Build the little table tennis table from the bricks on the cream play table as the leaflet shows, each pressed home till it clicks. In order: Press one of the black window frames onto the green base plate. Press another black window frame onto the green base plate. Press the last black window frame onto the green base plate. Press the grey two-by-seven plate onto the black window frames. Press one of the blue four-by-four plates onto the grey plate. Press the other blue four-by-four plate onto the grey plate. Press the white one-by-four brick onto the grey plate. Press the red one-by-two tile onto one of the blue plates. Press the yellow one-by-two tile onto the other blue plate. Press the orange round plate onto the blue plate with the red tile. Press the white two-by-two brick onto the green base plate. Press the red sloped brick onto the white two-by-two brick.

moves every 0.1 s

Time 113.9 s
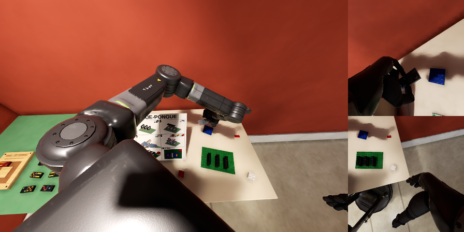C552 R618607242442578476548557567096t515488623i521606624m504606625r487607622l472604602e618557161 L552640345487599496527500404016t518475607i517432608m507454562r490457556l478458551e493567343 E540552

L509508467500510500500
L509507466500510500500
L509507465500510500500
L509508465500510499500
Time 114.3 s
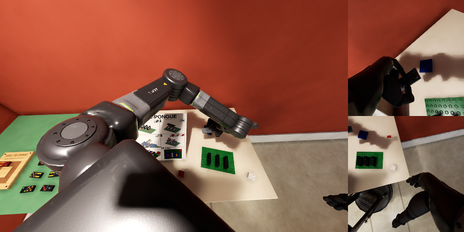C552 R618607242442578476548557567096t515488623i521606624m504606625r487607622l472604602e618557161 L556644332487599498513500401016t518475607i517432608m507454562r490457556l478458551e499570340 E540552

L510508465500510499500
L510508466500509500500e519506486
L509509466500509500500e520505485
L509509467500510500500
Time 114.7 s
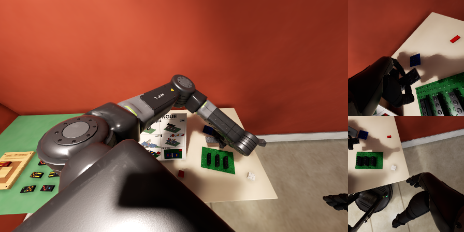C552 R618607242442578476548557567096t515488623i521606624m504606625r487607622l472604602e618557161 L561647318487599500500500400016t518475607i517432608m507454562r490457556l478458551e506572335 E540552

L509509466500510500500
L509508467500510500500
L509510468500510499500
L508512471500509499500
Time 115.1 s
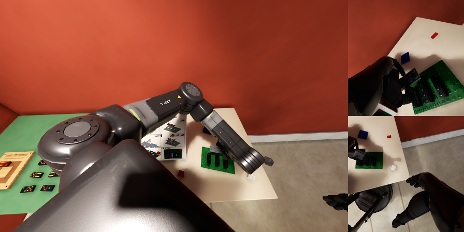C552 R618607242442578476548557567096t515488623i521606624m504606625r487607622l472604602e618557161 L565651305487599502486501401016t518475607i517432608m507454562r490457556l478458551e512576328 E540552

L505518479500506500500
L502522488e502522486
L500520496e496524490
L499516499500500499500e495520493
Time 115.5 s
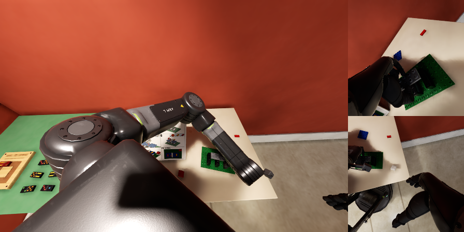C552 R618607242442578476548557567096t515488623i521606624m504606625r487607622l472604602e618557161 L566660299487599503480500402016t518475607i517432608m507454562r490457556l478458551e513584323 E540552

L499508501
hold
L499499500
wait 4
L498499500
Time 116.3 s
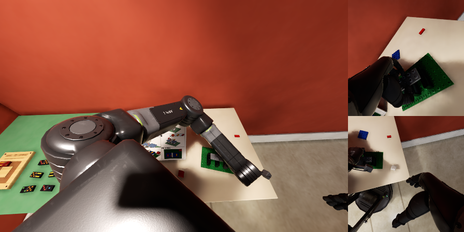C552 R618607242442578476548557567096t515488623i521606624m504606625r487607622l472604602e618557161 L567662300488599503480501402016t518475607i517432608m507454562r490457556l478458551e513586322 E540552

Lt498497499
L498499500
hold
hold
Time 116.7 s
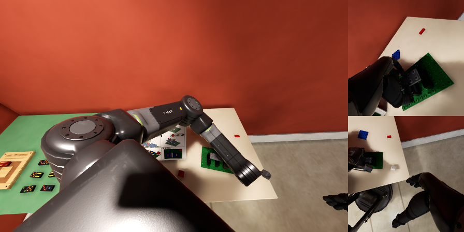C552 R618607242442578476548557567096t515488623i521606624m504606625r487607622l472604602e618557161 L566662300488599503480501402016t516475607i517433607m507454562r490457556l478458551e513586323 E540552

L499500500500500499500
L499501501500500498500
L498503501500500497500
L498504502499500496500
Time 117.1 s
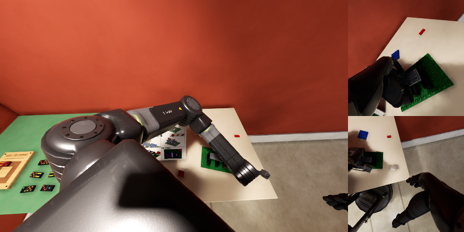C552 R618607242442578476548557567096t515488623i521606624m504606625r487607622l472604602e618557161 L566663300490599503480501402016t516475607i517433607m507454562r490457556l478458551e512587323 E540552

L498505502499500494500
L498505502499500494500
L498506501499500494500
L499506502500500495500
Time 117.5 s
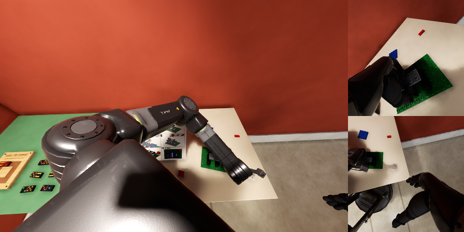C552 R618607242442578476548557567096t515488623i521606624m504606625r487607622l472604602e618557161 L567666301498600502481501402016t516475607i517433607m507454562r490457556l478458551e509588324 E540552

L499506501
L499505500500500499500
L499504500
L499503500
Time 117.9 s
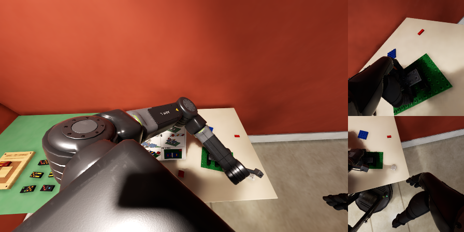C552 R618607242442578476548557567096t515488623i521606624m504606625r487607622l472604602e618557161 L567668301500600502481502402016t516475607i517433607m507454562r490457556l478458551e508590324 E540552

hold
Lt501496498i501506498
hold
hold
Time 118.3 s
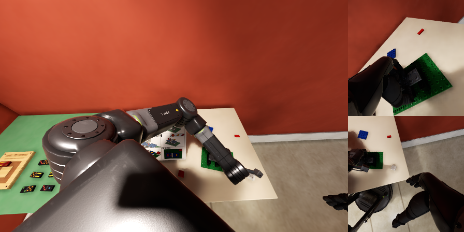C552 R618607242442578476548557567096t515488623i521606624m504606625r487607622l472604602e618557161 L567668301500600502481502402016t517475607i517433607m507454562r490457556l478458551e508590324 E540552

hold
hold
L498500500499500499500
L498500500498500499500
L499501500498500499500
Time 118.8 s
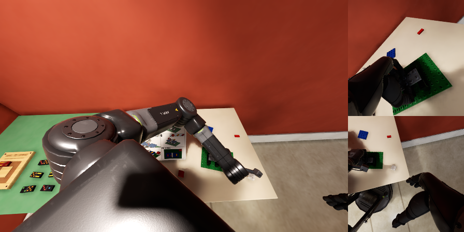C552 R618607242442578476548557567096t515488623i521606624m504606625r487607622l472604602e618557161 L566669301501600501480501402016t517475607i517433607m507454562r490457556l478458551e507590325 E540552

L499501500498500499500
L499501500
L499501500
L499501500
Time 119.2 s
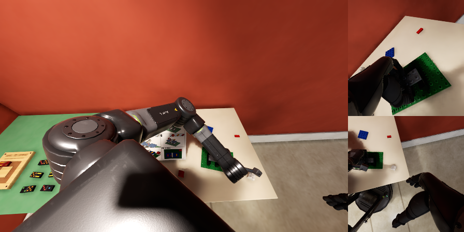C552 R618607242442578476548557567096t515488623i521606624m504606625r487607622l472604602e618557161 L567669301501600499480499402016t517475607i517433607m507454562r490457556l478458551e507590325 E540552

L499501500
L499499500
hold
hold
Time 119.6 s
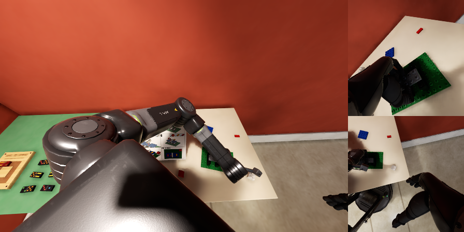C552 R618607242442578476548557567096t515488623i521606624m504606625r487607622l472604602e618557161 L567669301501600499480499402016t517475607i517433607m507454562r490457556l478458551e507591325 E540552

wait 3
L498499500
L498500500
L499502500
L499504500
L499504500m500500501
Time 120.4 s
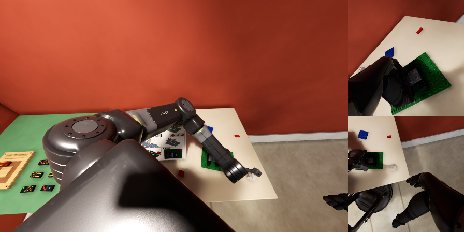C552 R618607242442578476548557567096t515488623i521606624m504606625r487607622l472604602e618557161 L567670301502600499480499402016t517475606i517433607m507454562r490457556l478458551e507591325 E540552

Lt500494498i501507498
Lt500493498i501509497
Lt500492497i502510496
Lt500491497i502511496
L498503500t500490496i502512495
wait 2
L498504500t501486495i503515493
L498506500t501483494i503518492
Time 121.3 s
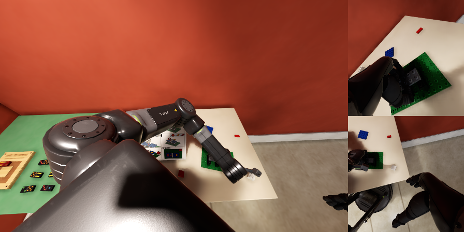C552 R618607242442578476548557567096t515488623i521606624m504606625r487607622l472604602e619557161 L567670301502600499480499402016t517475606i517432607m507454563r490457556l478458551e507591325 E540552

L498508500i503518491
L498509500
hold
L498509500
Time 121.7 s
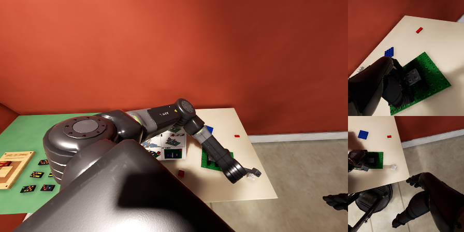C552 R618607242442578476548557567096t515488623i521606624m504606625r487607622l472604602e619557161 L567671301502600499481500402016t517475606i517432607m507454563r490457556l478458551e507592324 E540552

hold
L498508500
L498506499i503516494
L498508499
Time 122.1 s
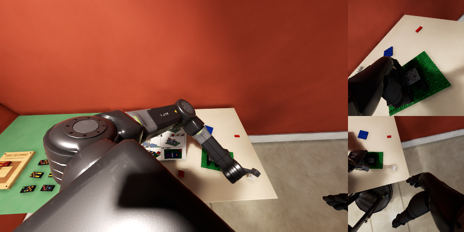C552 R618607242442578476548557567096t515488623i521606624m504606625r487607622l472604602e619557161 L567672301502600499481499402015t516474605i518434605m507454563r490457556l478458551e507592324 E540552

L498508499
L498508500
L498508500
hold
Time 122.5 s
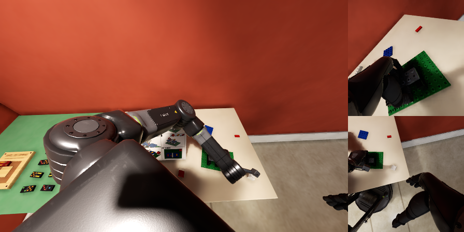C552 R618607242442578476548557567096t515488623i521606624m504606625r487607622l472604602e619557161 L567673301502600499481500402014t516474605i518434605m507454563r490457556l478458551e507593324 E540552

hold
Lt502484493m500501501
Lt502492497i501506499
Lt501494498i500504500
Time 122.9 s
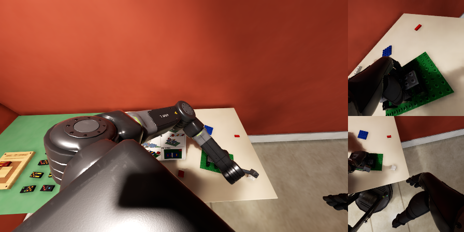C552 R618607242442578476548557567096t515488623i521606624m504606625r487607622l472604602e618557161 L567675301501600500480500402000t518464603i520446603m507454562r490457556l478458551e506593323 E540552

Lt500498499i500501499
Lt500501500i500498499m500500501
Li500497498m500500501
Lt499502500i500498499m500500501
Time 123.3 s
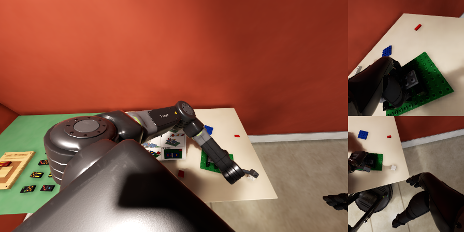C552 R618607242442578476548557567096t515488623i521606624m504606625r487607622l472604602e618557161 L567675301501600499480500402000t518465604i520445603m506454562r490457556l478458551e507593323 E540552

Lt499503500i500498500
Lt499504500i500495500
Lt498514502i497484503m500502505r500500503l500500503
Lt498516507i496479506m500502509r500501504l500501504
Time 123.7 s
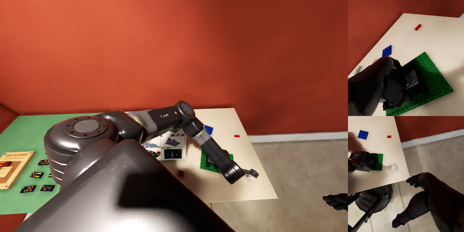C552 R618607242442578476548557567096t515488623i521606624m504606625r487607622l472604602e618557161 L567675301501600499480499402011t516472605i519437604m507455563r490457557l478458551e506593323 E540552

Lt498514508i497483507m500502512r500502507l501503506
Lt498509505i498490505m500500512r500501504l501502503
Lt499505500r500500503
Lt501502499m499498512r500500502l500500502
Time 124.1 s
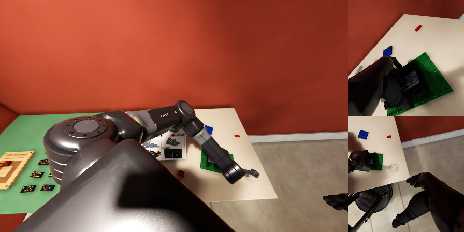C552 R618607242442578476548557567096t515488623i521606624m504606625r487607622l472604602e619557162 L567673301502600499480499402033t514487612i515419612m507458569r490459563l478460557e507593324 E540552

Lt501501499m499497512r500500502
Lm499497512
Lr500501501l500500501
L499505502m500497512r500501501
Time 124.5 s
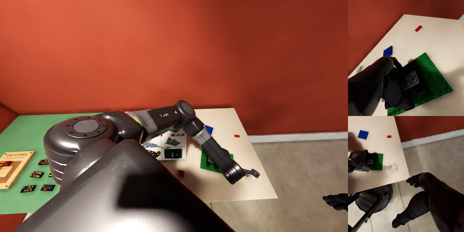C552 R618607242442578476548557567096t515488623i521606624m504606625r487607622l472604602e619557162 L567673301502600499480500402034t515488611i515419612m506458572r490459565l478460559e507593324 E540552

Lm500496512
L500505503l501501501
L500505503r500500501
hold
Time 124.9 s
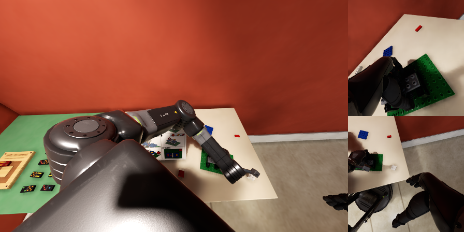C552 R618607242442578476548557567096t515488623i521606624m504606625r487607622l472604602e619557161 L567674301501600499481499402036t515488611i515419612m506455582r490460566l479461560e507593323 E540552

L499502500m499498505
Lm500500498
Lm500501496
Lm500502494
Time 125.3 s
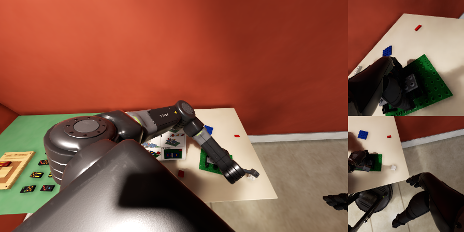C552 R618607242442578476548557567096t515488623i521606624m504606625r487607622l472604602e618557161 L567674301501600499480499402036t515488611i515419612m506455580r490460566l479461560e506593323 E540552

Lm500502494
Lm500500497
Lm500501497
hold
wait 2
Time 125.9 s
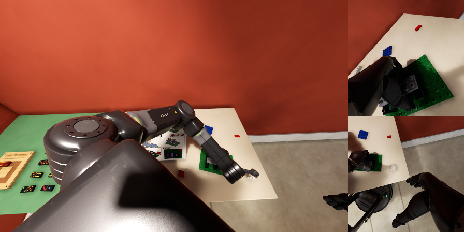C552 R618607242442578476548557567096t515488623i521606624m504606625r487607622l472604602e618557161 L567674301501600499480499402035t515488611i515419612m506456575r490460566l479461560e506593323 E540552

L499498500
L499497500m501500499
L499496498m501500500
L498497496
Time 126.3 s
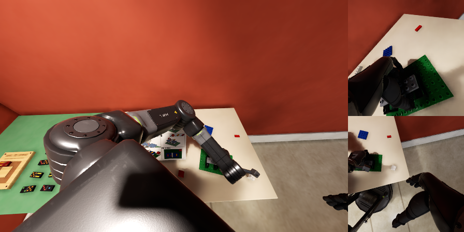C552 R618607242442578476548557567096t515488623i521606624m504606625r487607622l472604602e618557161 L567673300501600499480499402035t515488611i515419612m507456574r490460566l479461560e506593323 E540552

L498498494
L497499494m499500500
L497500494
L497500494
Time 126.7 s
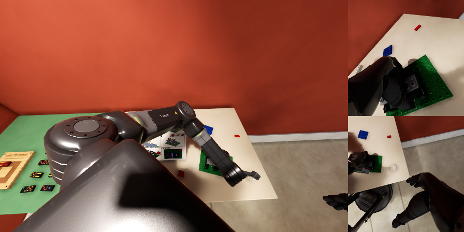C552 R618607242442578476548557567096t515488623i521606624m504606625r487607622l472604602e618557161 L566673298501600499480499402035t515488611i515419612m506456574r490460566l479461560e507593323 E540552

L497498494
L498496495
L499494497
L499493499
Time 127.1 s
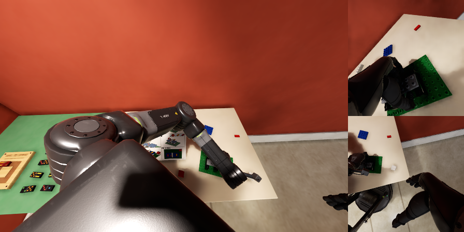C552 R618607242442578476548557567096t515488623i521606624m504606625r487607622l472604602e618557161 L566672296501600499480499402035t515488611i515419612m506456574r490460566l479461560e507594322 E540552

L498493500
L499493500
L499493500
L500493501
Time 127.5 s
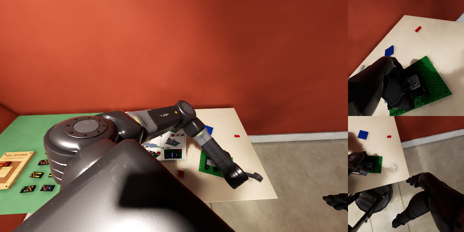C552 R618607242442578476548557567096t515488623i521606624m504606625r487607622l472604602e618557161 L566669296501600499480499402035t515488611i515419612m506456574r490460566l479461560e507593323 E540552

L499493501
L500492500
L500492500e504494501
L500493500
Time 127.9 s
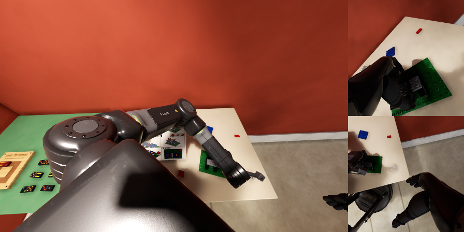C552 R618607242442578476548557567096t515488623i521606624m504606625r487607622l472604602e618557161 L566666296502600499481499402035t515488611i515419612m506456574r490460566l479461560e507591324 E540552

L499494500
L498495500
L498496500
hold
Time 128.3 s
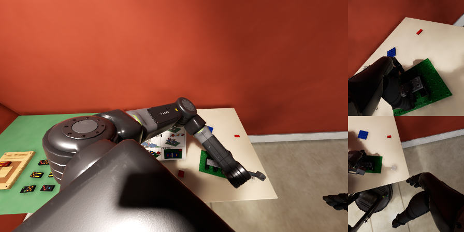C552 R618607242442578476548557567096t515488623i521606624m504606625r487607622l472604602e618557161 L566665296501600499480499402035t515488611i515419612m506456574r490460566l479461560e508590324 E540552

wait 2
L498499500t501497496i501503496
L496498500t502491495i502509496
L493499500500501500500t502488496i502511497
L491499499500502500500t501489498i501510499
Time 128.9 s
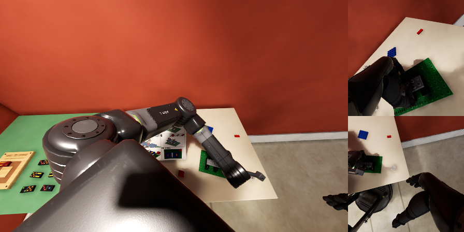C552 R618607242442578476548557567096t515488623i521606624m504606625r487607622l472604602e618557161 L565665296501600499480499402026t516482607i516425608m506456574r490460566l479461560e507590325 E540552

L490500498501502501500t501491500i501511500
L490499498501502501500i500505500
L490499498500502500500t501496500i501505500
L490499498500502500500t500498500i500501500
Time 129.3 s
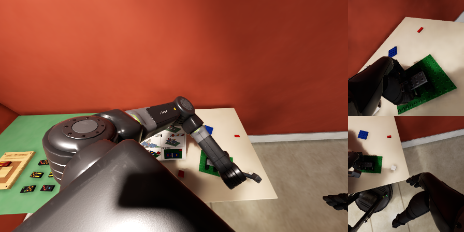C552 R618607242442578476548557567096t515488623i521606624m504606625r487607622l472604602e618557161 L561665295501600500477500403009t518471607i518436608m506457574r490460566l479461560e505590326 E540552

L492499499500502500500t499501499i501506498m500500499r500500499l500500499
L494499500t500502500i500502500m501500500r500501500
L496499501t500498500r500501500
Lt501493498i501505498m500500499r500500499l500499499
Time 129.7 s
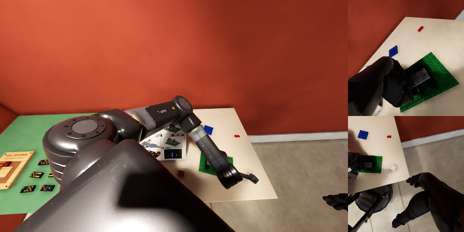C552 R618607242442578476548557567096t515488623i521606624m504606625r487607622l472604602e618557161 L559665295501600500475500403008t517471606i518439608m507457574r490460566l479461559e504590327 E540552

Lt500499500i499500500m500500501r500499500l500500501
Lt500499499i500502499m500500501l500500501
Lt500501501i500497501
hold
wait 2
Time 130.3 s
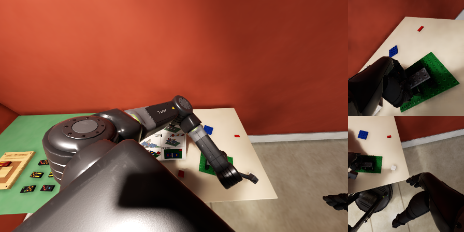C552 R618607242442578476548557567096t515488623i521606624m504606625r487607622l472604602e618557161 L559665295500600500475500403005t518467606i519439607m507457574r490459566l478461560e504590327 E540552

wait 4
L499500499
L500501499
L500501499500501500500
L500502499
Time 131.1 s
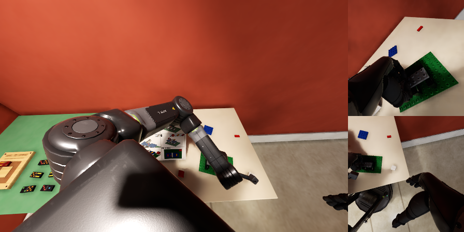C552 R618607242442578476548557567096t515488623i521606624m504606625r487607622l472604602e618557161 L559665295500600500475500403005t518467606i519439607m507457574r490459566l478461560e504591327 E540552

L499502500
L499503500
L500502500
L500502499
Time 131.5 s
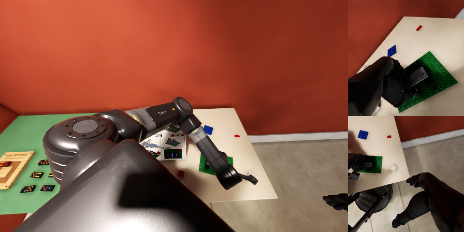C552 R618607242442578476548557567096t515488623i521606624m504606625r487607622l472604602e618557161 L559667295500600500475500403005t518467606i519439607m507457574r490459566l478461560e504591326 E540552

L500502499500501500500
hold
L499501500
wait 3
L499501500
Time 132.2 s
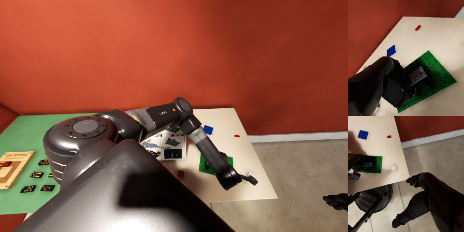C552 R618607242442578476548557567096t515488623i521606624m504606625r487607622l472604602e618557161 L560668295500600500474500404004t518467606i519439607m507457574r490459566l478461560e504592326 E540552

L499504500
L499507500
L499508501
L499508502t500501503
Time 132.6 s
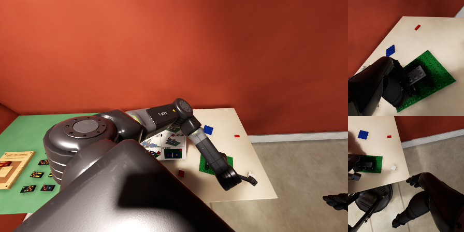C552 R618607242442578476548557567096t515488623i521606624m504606625r487607622l472604602e619557161 L560668294501600500474500404003t517466604i519439607m507457574r490459566l478461560e505592326 E540552

L499509502i499500501
L498509502t500500501i499500501
L498510502t501497500i500502500m500500498r500500498l501500498
Lt501496500i500503500m500500497r500500497
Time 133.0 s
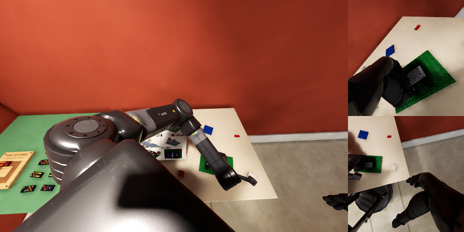C552 R618607243442578476548557567096t515488623i521606624m504606625r487607622l472604602e619557162 L560669295501600500474500404001t517465603i519441605m507457574r490459566l479461559e505593326 E540552

L497510501m500500497r500500497l501500497
L497511500m500500497r500500497
Lm500500497r500500497l501500497
L497511500t501499502i500501502m500500497r500500497
Lt501500502i500500502m500500497r500500497l500500498
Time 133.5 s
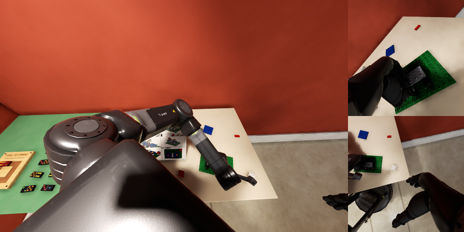C552 R618607242442578476548557567096t515488623i521606624m504606625r487607622l472604602e619557162 L561669295501600500474501403000t517463602i519442604m507457568r490460560l480461555e505593325 E540552

Lt501501503m500500497l500499498
Lr500499498
L497511500t501502503i500499503m500499499r499498499l500499500
Li499499503m500499501r499499501
Ll500500501
R500498502 L500500501500500500500t500503504m500500502r500500502l500500501
L499502501t500507508i498493508m500500502r500500502l500500502
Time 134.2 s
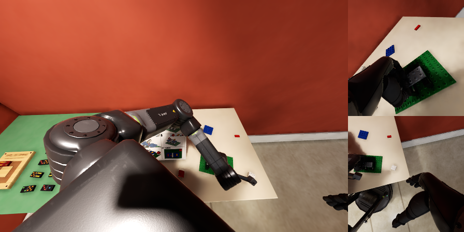C552 R618607242442578476548557567096t515488623i521606624m504606625r487607622l472604602e619557162 L561669295501600500474501404000t517463602i519442604m507456567r490459560l479460554e505593326 E540552

L498503500500500501500t498516512i497483512m499501505r500502503
L496497500499500501500t499526515i496474514m499501505r500502504l500500502
L496491500t499529514i497473512m500500505
L496486500t499530510i499480505r500500502l500500502
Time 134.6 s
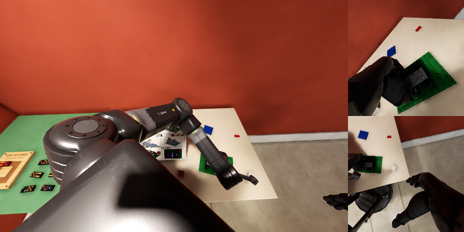C552 R618606243442578476548557567096t515488623i521606624m504606625r487607622l472604602e619557162 L560667295501600500474500404021t516475615i515422619m506457572r490461564l478460556e504592326 E540552

L499478500t501515503i500494501r500499502
L499475500t499503500i500499500e504487505
L499477500t499497500l501500501
L500482501i500501500
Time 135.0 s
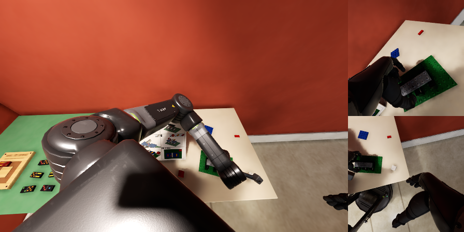C552 R618606242442578476548557567096t515488623i521606624m504606625r487607622l472604602e618557161 L560659295500600500474500404047t515496621i515412621m507456574r490460566l478460558e504588328 E540552

L500488501l500501501
L499493500l500501501
hold
L499499500
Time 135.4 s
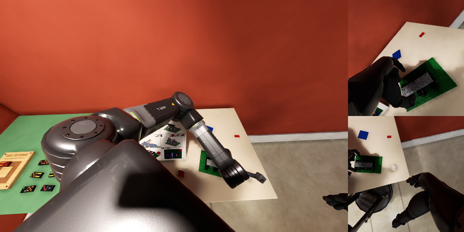C552 R618607242442578476548557567096t515488623i521606624m504606625r487607622l472604602e618557161 L560655295500600500474500404044t515493621i515412621m507456574r490460566l478461559e504587329 E540552

hold
L499499500
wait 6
B500497504
B501489515
B502478530
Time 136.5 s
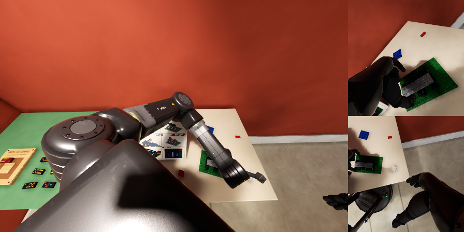C552 R618606242442578476548557567096t515488623i521606624m504606625r487607622l472604602e618557160 L561655294501600500474500404044t515493621i515412621m507456574r490460566l478461559e506587329 E540552

R502501498 B504467545
B506458556
B507451564
B507448570
